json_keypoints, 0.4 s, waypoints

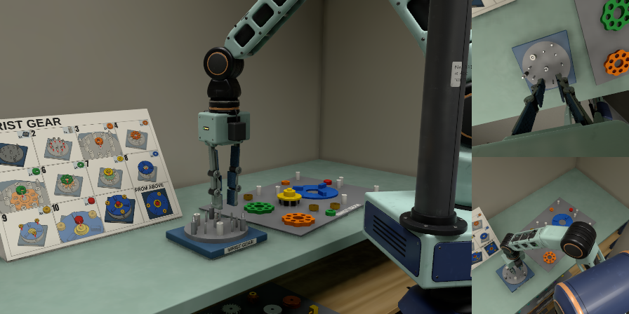R 294 394 103, 0 0 -100, 56 -83 0, 30. Base. Camera -691 492 386, 97 -12 -19, -12 -99 0
{"arm": {"points": [294.9, 393.8, 223.0, 280.6, 414.5, 103.1, 308.2, 373.2, 103.0]}, "base": [0.0, 0.0, 0.000]}

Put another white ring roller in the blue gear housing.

{"arm": {"points": [448.3, 335.9, 223.6, 431.2, 353.9, 103.6, 464.8, 317.4, 103.6]}, "base": [-0.2, 0.0, 0.000]}
